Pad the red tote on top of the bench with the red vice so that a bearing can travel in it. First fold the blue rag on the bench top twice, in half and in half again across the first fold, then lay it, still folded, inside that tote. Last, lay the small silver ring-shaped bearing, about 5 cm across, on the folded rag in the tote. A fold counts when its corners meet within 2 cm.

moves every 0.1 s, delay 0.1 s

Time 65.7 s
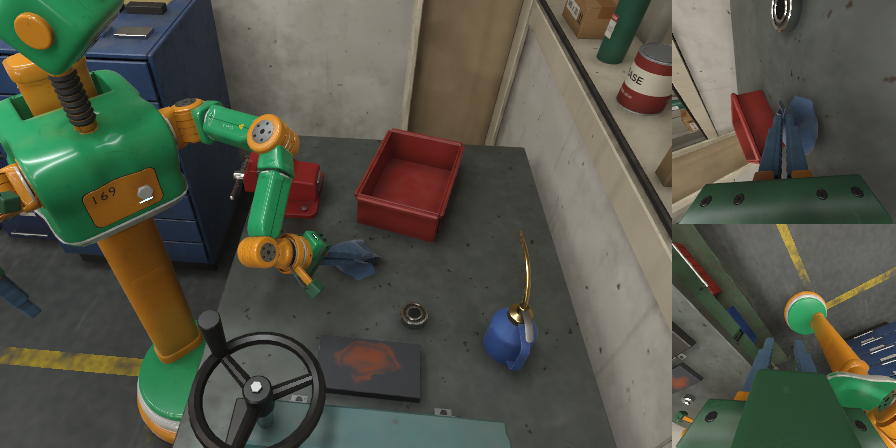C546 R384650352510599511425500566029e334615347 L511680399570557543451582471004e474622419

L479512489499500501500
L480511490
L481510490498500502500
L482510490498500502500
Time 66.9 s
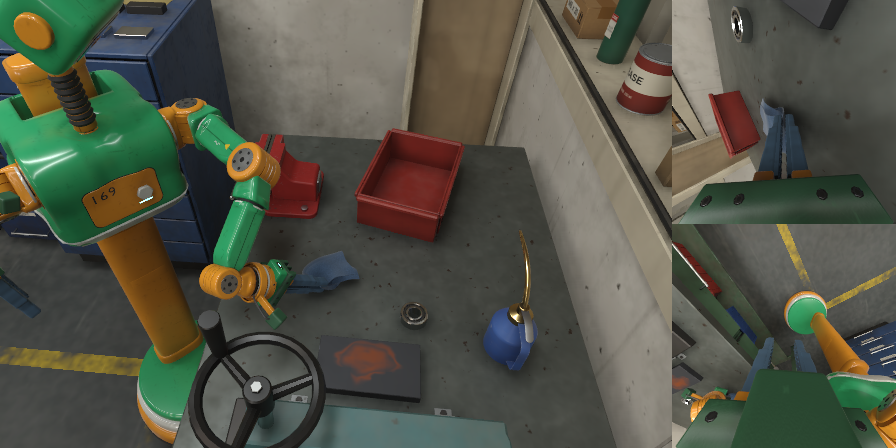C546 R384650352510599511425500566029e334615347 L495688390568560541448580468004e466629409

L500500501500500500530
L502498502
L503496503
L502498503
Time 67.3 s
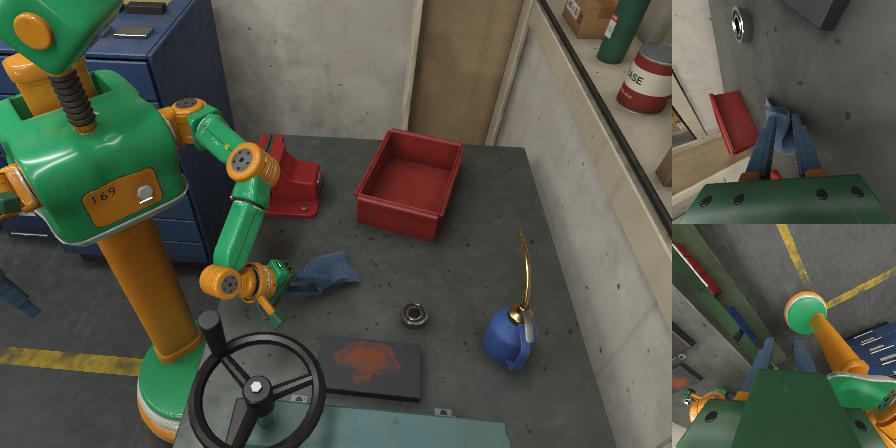C546 R384650352510599511425500566029e334615347 L496687390568560542449580468033e466628410

L502498503
L500498501
L497499500
L497500500
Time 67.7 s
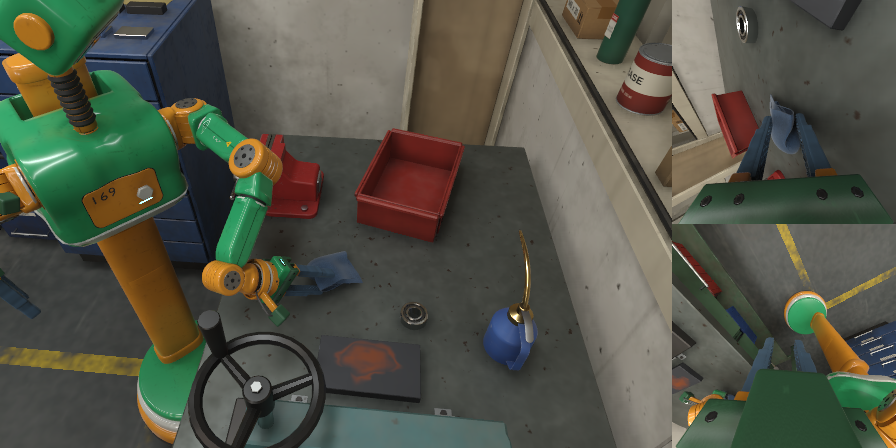C546 R384650352510599511425500566029e334615347 L496686390568560541449580468034e466628410

hold
L499500501
hold
L500500501499500501496
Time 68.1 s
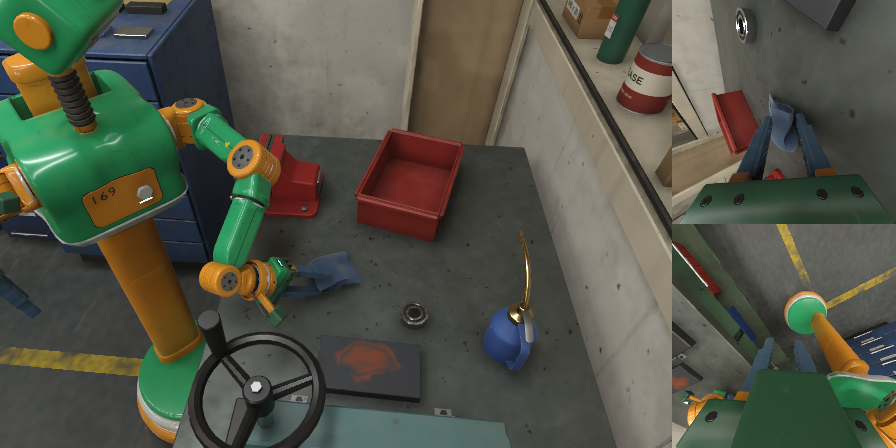C546 R384650352510599511425500566029e334615347 L495686390568560542449580469034e466628410

L500502502497500505500
L499504503494500509496
L500505503493500511500
L501504502494500510496
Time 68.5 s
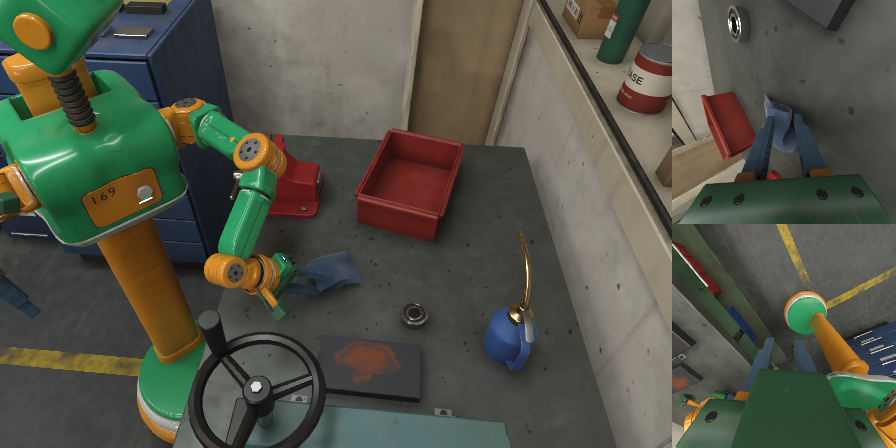C546 R384650352510599511425500566029e334615347 L495687390562569537442573464028e469626412

L500503502496500507500
L499502502498500504496
L499501501
L499501500500500500496
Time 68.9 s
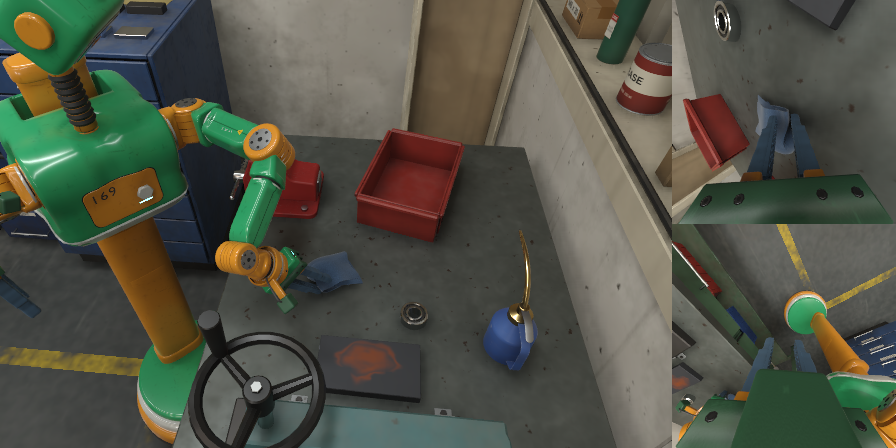C546 R384650352510599511425500566029e334615347 L495689390556576534435565461020e473625417

L498502500
L498502501500500500496
L498502501
L498501501500500500497
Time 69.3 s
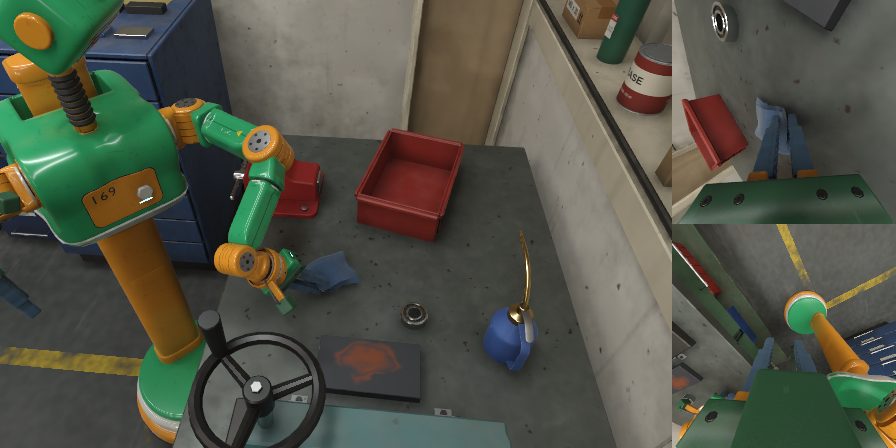C546 R384650352510599511425500566029e334615347 L495689390556576534435565461012e472625416

L499501501
L499501501500500500497
hold
hold
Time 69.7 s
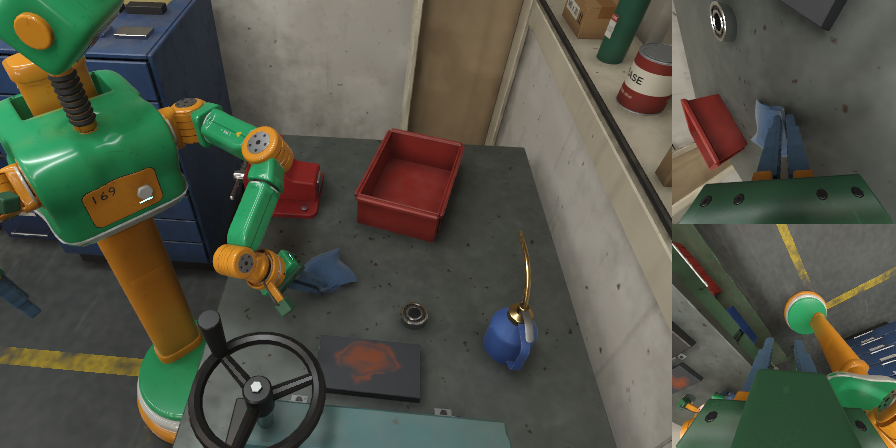C546 R384650352510599511425500566029e334615347 L494690390556576534435565461006e472626416

L500500501
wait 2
L503491503498501503500
L507482506495501507500
L510476508494501509500
L511474509495502510500
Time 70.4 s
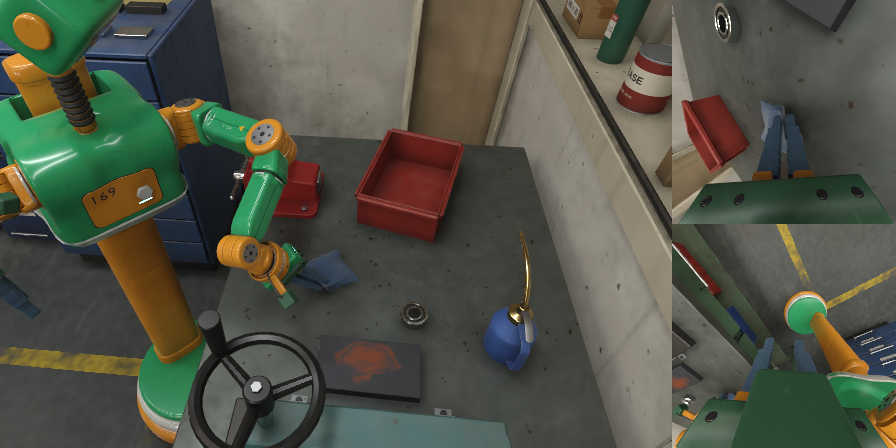C546 R384650352510599511425500566029e334615347 L496685391551581530431559459006e476620423

L515473510496504509500
L519472511497506507500
L523471512498508505500
L525471514498509504500
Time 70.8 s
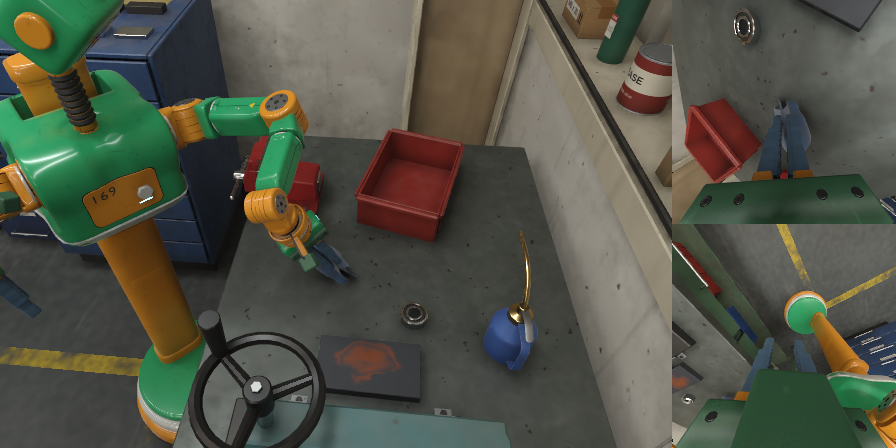C546 R384650352510599511425500566029e334615347 L503673395542588521421547461006e480615435

L523476513498508503500
L518481510499507502500
L510489506500504501500
hold
